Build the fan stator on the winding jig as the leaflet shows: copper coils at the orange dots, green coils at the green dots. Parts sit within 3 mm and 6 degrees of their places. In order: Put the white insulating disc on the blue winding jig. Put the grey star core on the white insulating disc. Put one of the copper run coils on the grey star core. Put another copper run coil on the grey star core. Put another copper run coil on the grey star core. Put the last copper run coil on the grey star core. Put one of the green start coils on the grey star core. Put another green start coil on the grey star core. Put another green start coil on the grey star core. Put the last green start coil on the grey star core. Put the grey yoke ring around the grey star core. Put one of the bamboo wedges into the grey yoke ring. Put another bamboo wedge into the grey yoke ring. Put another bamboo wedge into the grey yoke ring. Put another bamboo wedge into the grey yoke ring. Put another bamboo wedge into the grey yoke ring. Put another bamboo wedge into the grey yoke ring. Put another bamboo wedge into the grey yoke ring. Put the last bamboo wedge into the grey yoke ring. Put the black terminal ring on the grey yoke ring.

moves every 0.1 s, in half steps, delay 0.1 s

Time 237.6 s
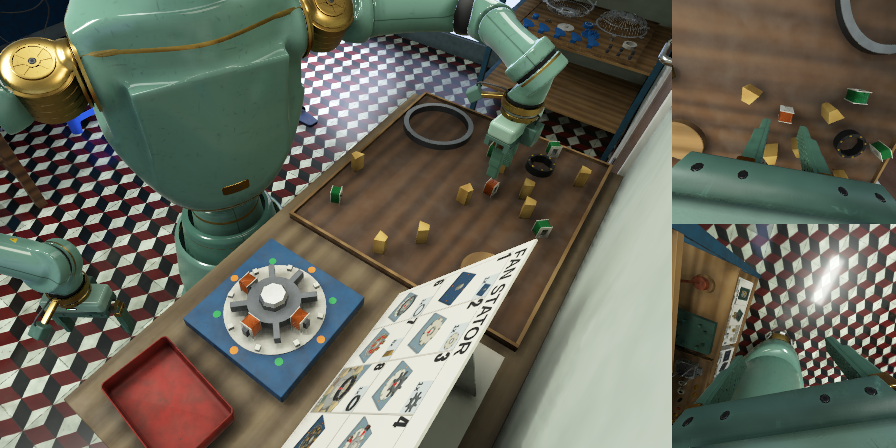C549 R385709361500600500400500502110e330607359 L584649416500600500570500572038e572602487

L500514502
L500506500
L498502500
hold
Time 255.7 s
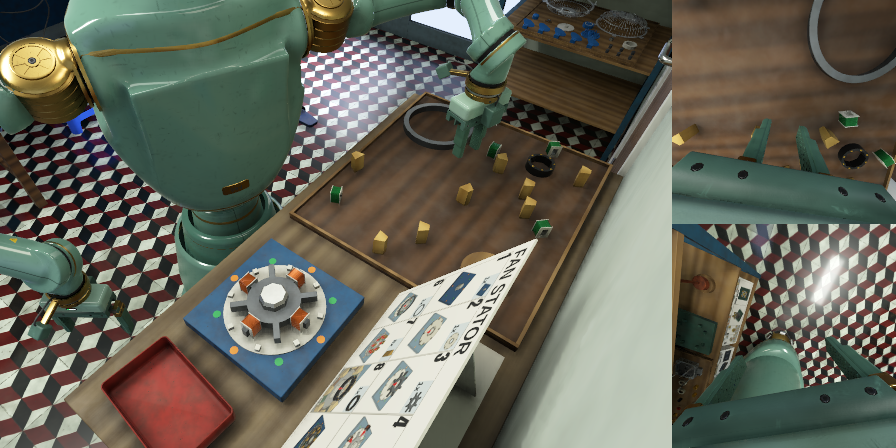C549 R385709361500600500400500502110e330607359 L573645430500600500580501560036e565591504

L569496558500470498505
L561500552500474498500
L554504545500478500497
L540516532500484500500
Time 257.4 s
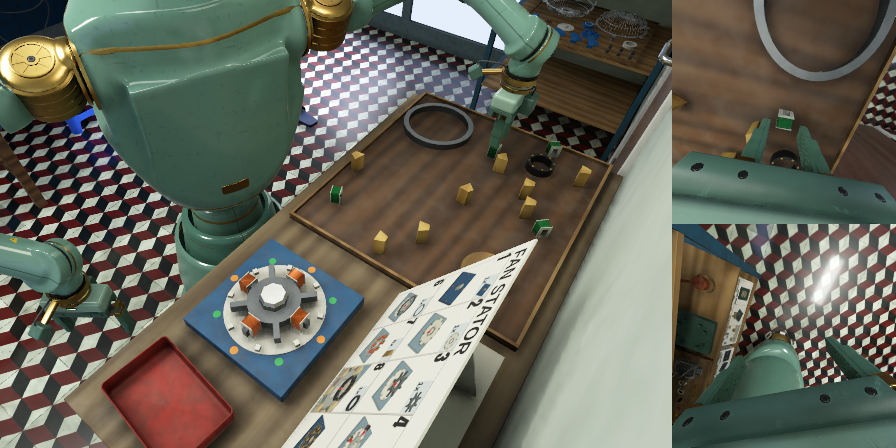C549 R385709361500600500400500502110e330607359 L592654446500600499561500580038e560589511

L500524504
L500524502
L500520500
L498518500
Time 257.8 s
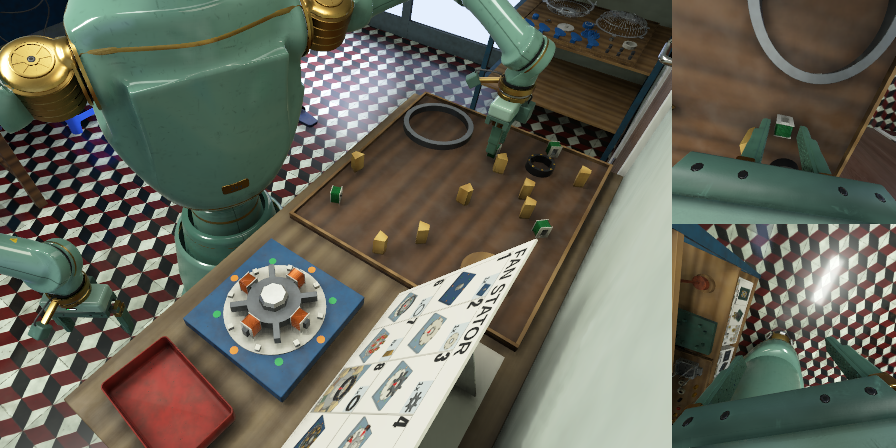C549 R385709361500600500400500502110e330607359 L592659447500600500561500580038e561590510

L498516502
hold
L500502500
L500500500
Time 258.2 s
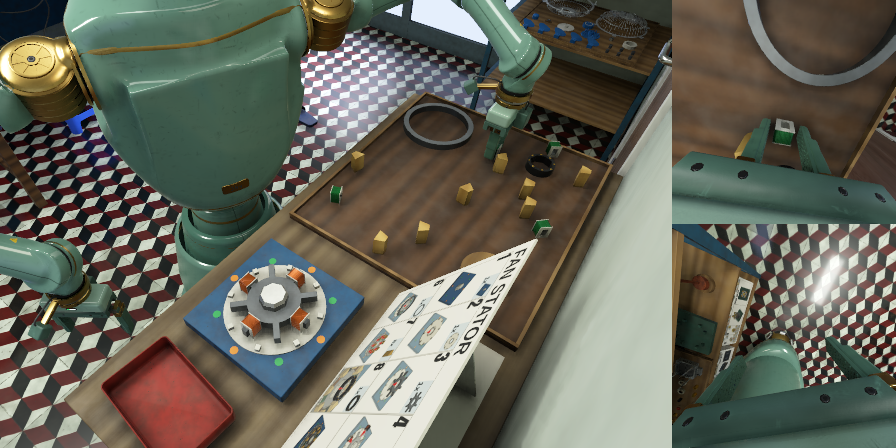C549 R385709361500600500400500502110e330607359 L592662447500600500561500580038e561590510

L500500500500500500493
hold
hold
hold
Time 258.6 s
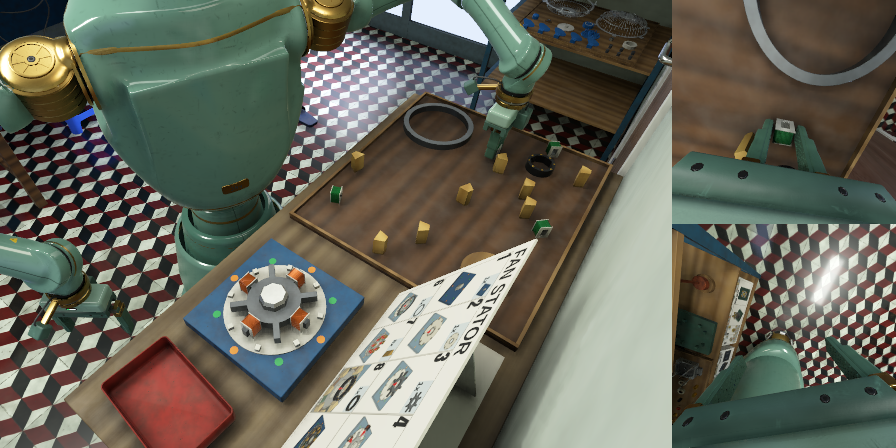C549 R385709361500600500400500502110e330607359 L592662447500600500561500580031e561590510

L500498502500500500491
hold
hold
L498500500
L498500500500500500490
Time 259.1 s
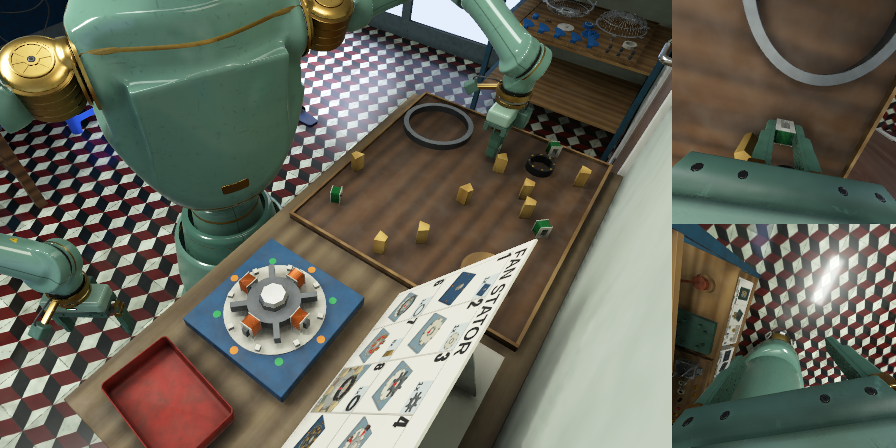C549 R385709361500600500400500502110e330607359 L592662447500600500561500580024e561590510

L500500500500500500490
L500498500500500500490
hold
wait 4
L500490500
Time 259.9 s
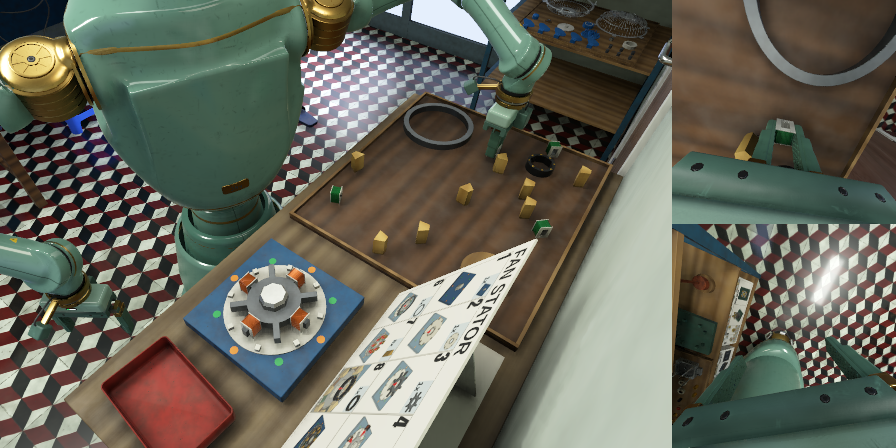C549 R385709361500600500400500502110e330607359 L592662447500600500561499580023e561590510

L500480500
L502466502
L502452502
L498438496
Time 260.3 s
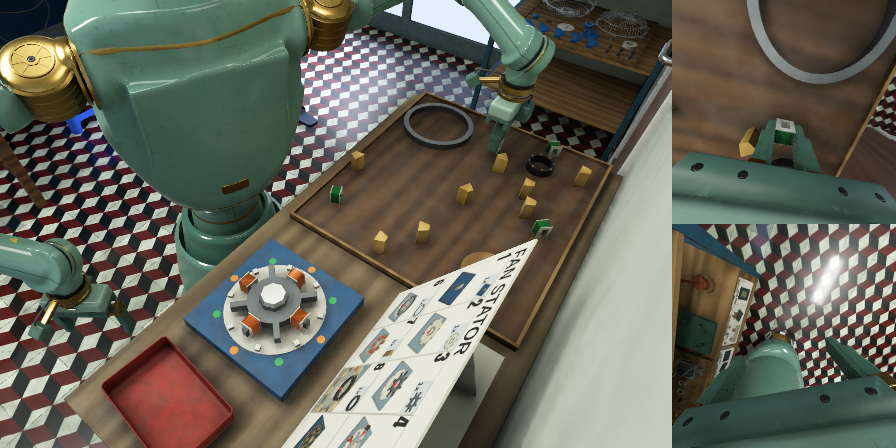C549 R385709361500600500400500502110e330607359 L593656447500600500561499579023e560589511

L491432489500502500500
L465448476500506500500
L436468464500512500500
L417488451500516500500
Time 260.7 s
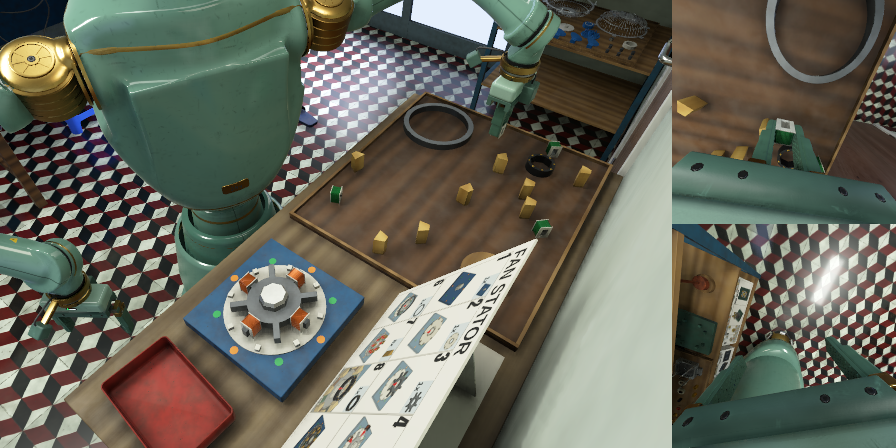C549 R385709361500600500400500502110e330607359 L586645442501600500564499577023e560588510

L411500445500516502500e520518471
L409506443500516502500
L411506443500516502500
L413500447500516502500
